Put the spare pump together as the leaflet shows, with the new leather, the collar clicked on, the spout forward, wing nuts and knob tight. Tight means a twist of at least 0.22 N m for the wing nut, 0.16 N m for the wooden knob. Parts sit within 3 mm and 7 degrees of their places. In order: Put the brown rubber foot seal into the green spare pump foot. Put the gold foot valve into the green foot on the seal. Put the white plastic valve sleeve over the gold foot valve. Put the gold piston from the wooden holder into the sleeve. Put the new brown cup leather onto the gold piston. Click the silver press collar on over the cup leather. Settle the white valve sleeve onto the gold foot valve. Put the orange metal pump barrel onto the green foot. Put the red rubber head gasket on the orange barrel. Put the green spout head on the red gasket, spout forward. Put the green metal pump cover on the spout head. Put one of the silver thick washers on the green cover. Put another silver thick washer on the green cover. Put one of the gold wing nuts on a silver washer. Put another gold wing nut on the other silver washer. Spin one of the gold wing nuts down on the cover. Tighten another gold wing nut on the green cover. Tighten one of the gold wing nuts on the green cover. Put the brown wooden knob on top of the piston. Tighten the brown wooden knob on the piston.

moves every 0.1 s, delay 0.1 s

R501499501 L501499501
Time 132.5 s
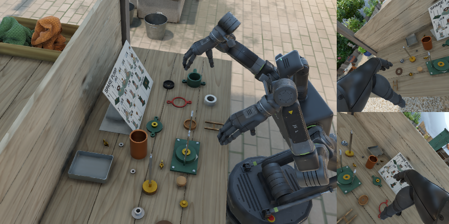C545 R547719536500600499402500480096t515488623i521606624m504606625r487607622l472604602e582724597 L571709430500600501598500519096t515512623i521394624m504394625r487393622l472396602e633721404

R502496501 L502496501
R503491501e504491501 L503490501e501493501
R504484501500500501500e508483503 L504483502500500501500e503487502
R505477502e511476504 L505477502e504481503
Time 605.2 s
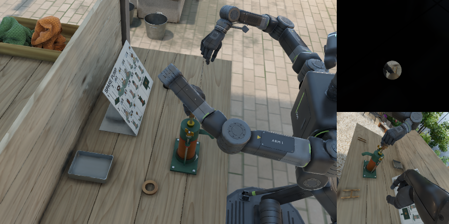C545 R562726557495600492435491425010t515529624i515564626m507544574r491540566l479539559e648704599 L539734481501600499408500460021t521477624i515427625m507455563r490457556l478459551e565702421

L500500501500488501500t488479493e498500485
L499500501501480500500
L499499501501477500500
L499499502501479500500
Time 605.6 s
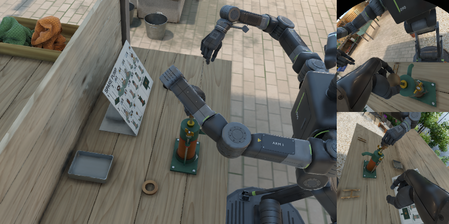C545 R562726557495600492435491425010t515529624i515564626m507544574r491540566l479539559e648704599 L539734480501600499417500444021t515477624i516427626m507455563r490457556l478459551e564703413

L498499503501484501500
L497499503501489501500t497478494i502525493
hold
L497499502500497500500t500477494
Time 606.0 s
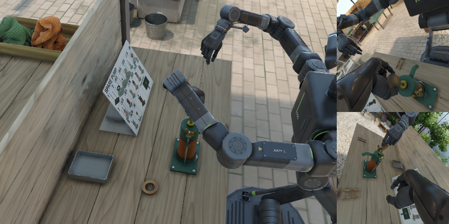C545 R562726557495600492435491425010t515529624i515564626m507544574r491540566l479539559e648704599 L540734480501600499429500429021t511478624i518429626m507455563r490457556l478459551e564704408

hold
hold
Lt501483496i500518495
Lt500494499i500506499
Lt500501500i500499500
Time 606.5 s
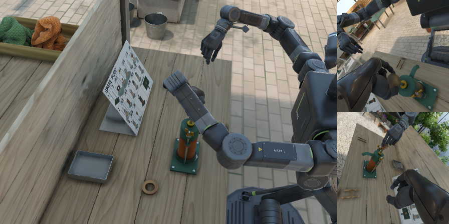C545 R562726557495600492435491425010t515529624i515564626m507544574r491540566l479539559e648704599 L540734480501600499430500428022t512478624i519428626m507455563r490457556l478459551e564704408

Lt499501500i500499500
Lt499502500i500499500
L500500500t499502500i500499500
Lt500506500i499496500m500501502r500501501l500501501
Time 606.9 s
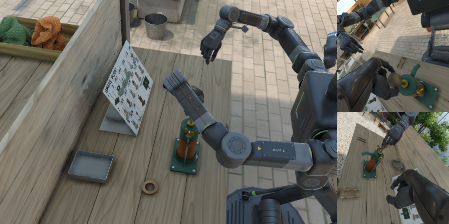C545 R562726557495600492435491425010t515529624i515564626m507544574r491540566l479539559e648704599 L539734481501600499430500428026t511481624i519425626m507455563r490457556l478459551e564704408

Lt502510500i498489500m500501505r500503503
Lt503509500i497490499m500502507r500502506l500501504
Li497495499m500501507r500500505
Lm499500506r500500503l501501506
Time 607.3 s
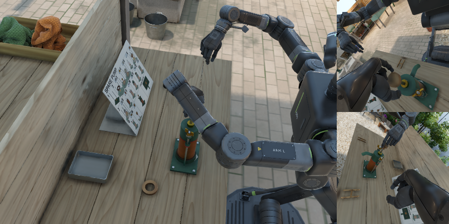C545 R562726557495600492435491425010t515529624i515564626m507544574r491540566l479539559e648704599 L539734481501600499431500428040t514490624i516415625m507457570r490460561l478460554e564704408

Lt501500500i499501500r500500502
L501497499r500500502l501501504
L501489499m500500501r500500502
L501478499r500500502
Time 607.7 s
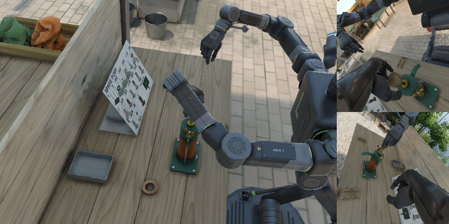C545 R562726557495600492435491425010t515529624i515564626m507544574r491540566l479539559e648704599 L539733481501600499431500428040t515491624i515416625m506457574r490459564l479461559e564703408

L502469498r500500502e501481506
L502467497e503479504
L501478497
L501490498
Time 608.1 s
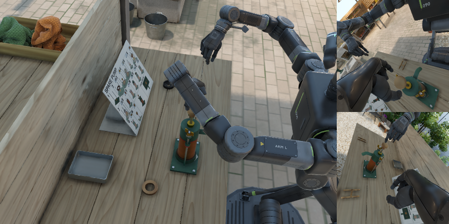C545 R562726557495600492435491425010t515529624i515564626m507544574r491540566l479539559e648704599 L539722481500600499431500428040t515491624i515416625m506457574r490460566l479461560e565698409

hold
hold
hold
L501499494501496500500
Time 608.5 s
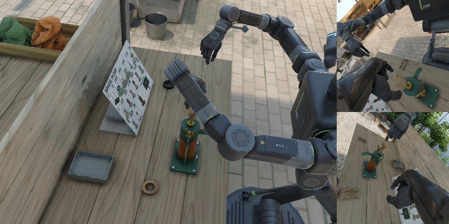C545 R562726557495600492435491425010t515529624i515564626m507544574r491540566l479539559e648704599 L539721481501600499431500428040t515491624i515416625m506457574r490460566l479461560e565696410

L501500487501492500500
L500500476501487500500
L499500469501485500500
L499500462501483499500
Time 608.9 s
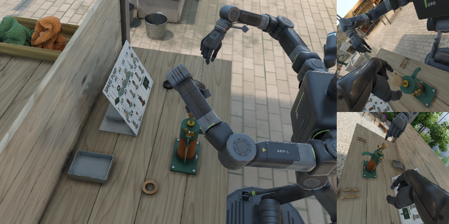C545 R562726557495600492435491425010t515529624i515564626m507544574r491540566l479539559e648704599 L539722475501600500441500419040t515491624i515416625m506457574r490460566l479461560e565698402

L499501457501481499500e510506448
L499502453502481499500e513505447
L499502451502481499500e517505448
L499502448501481499500e522507448
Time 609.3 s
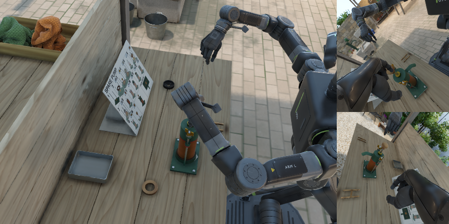C545 R562726557495600492435491425010t515529624i515564626m507544574r491540566l479539559e648704599 L538723458501600502464503407040t515491624i515416625m506457574r490460566l479461560e569700381

L498501447501481500500e525505451
L499502447502481500500e528506453
L500502449502482499500e530505457
L500504450501482499500
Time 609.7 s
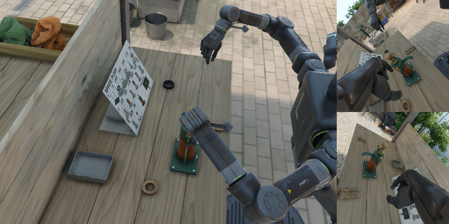C545 R562726557495600492435491425010t515529624i515564626m507544574r491540566l479539559e648704599 L538724437501600505490505401040t515491624i515416625m506457574r490460566l479461560e579703361

L499504451501481500500
L499502452501481500500
L500500455501481500500
L501500461501483500500
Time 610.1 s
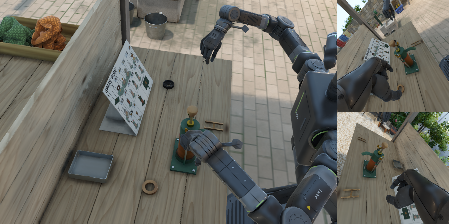C545 R562726557495600492435491425010t515529624i515564626m507544574r491540566l479539559e648704599 L538725418500600507516507402040t515491624i515416625m506457574r490460566l479461560e593705346

L502501468501485500500
L501501478501488501500
L501500487501491501500
L501499494500495500500
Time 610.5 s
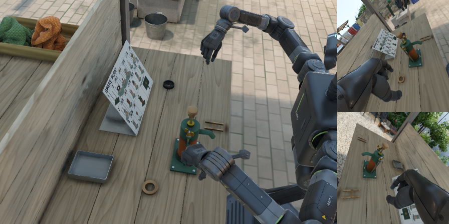C545 R562726557495600492435491425010t515529624i515564626m507544574r491540566l479539559e648704599 L538726406498600508537509407040t515491624i515416625m506457574r490460566l479461560e605706337

hold
hold
hold
hold
hold
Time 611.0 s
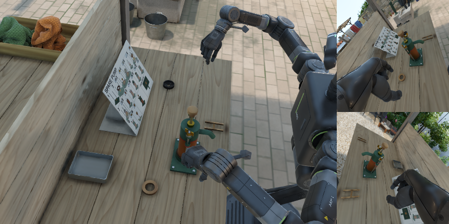C545 R562726557495600492435491425010t515529624i515564626m507544574r491540566l479539559e648704599 L538726405498600508538508408040t515491624i515416625m506457574r490460566l479461560e605706337

L500500501
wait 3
Rt500498500i500502500 Lt500503500i500497500
Rt500492500i500508500 Lt500508500i500492500
Rt500487500i500513500 Lt500514500i500487500
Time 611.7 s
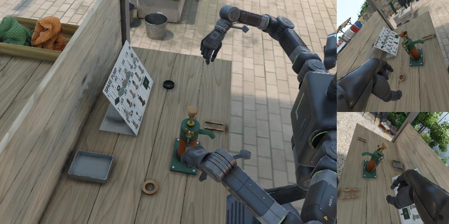C545 R562726557495600492435491425012t515528624i515565626m507544574r491540566l479539559e648704599 L538726405498600508538508408042t515492624i515414625m506457574r490460566l479461560e605706337

Rt500484500i500516500 Lt500516499i500488500
Rt500483500i500517500 Lt500514499i500488499
Rt500482500i500517500 Li500492498
Rt500482500i500517500
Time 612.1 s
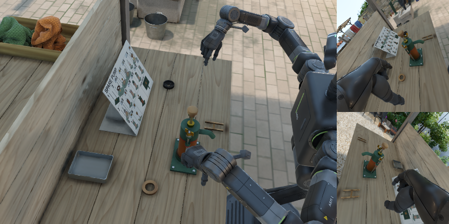C545 R562726557495600492435491425037t515512625i515583626m507544574r491540566l479539559e648704599 L538726405498600508538508408067t515509624i515399625m506457574r490460566l479461560e605706337

Rt500483499i500517498
Rt500488498
hold
hold
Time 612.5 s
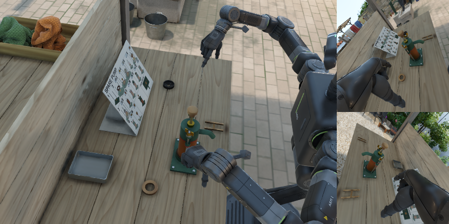C545 R562726557495600492435491425069t515490624i515604624m507544574r491540566l479539559e648704599 L538726405498600508538508408072t515512623i515394623m506457574r490460566l479461560e605706337

hold
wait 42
R500499501
hold
hold
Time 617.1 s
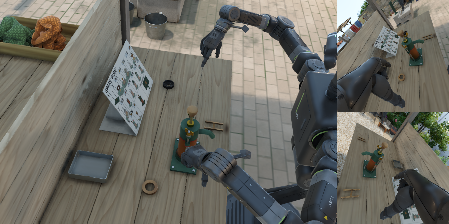C545 R562726557495600492435491425072t515488623i515605624m507544574r491540566l479539559e648704599 L538726405498600508538508408072t515512623i515394623m506457574r490460566l479461560e605706337

R501500500
hold
hold
hold
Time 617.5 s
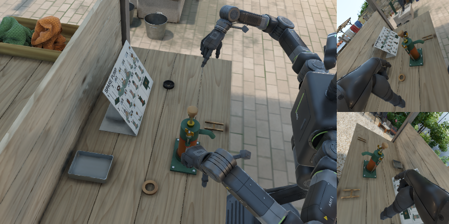C545 R562726557495600492435491425072t515488623i515605624m507544574r491540566l479539559e648704599 L538726405498600508538508408072t515512623i515394623m506457574r490460566l479461560e605706337

hold
hold
hold
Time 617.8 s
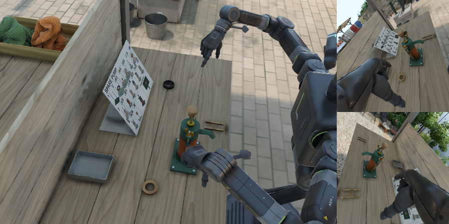C545 R562726557495600492435491425072t515488623i515605624m507544574r491540566l479539559e648704599 L538726405498600508538508408072t515512623i515394623m506457574r490460566l479461560e605706337

hold
hold
hold
hold
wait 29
done
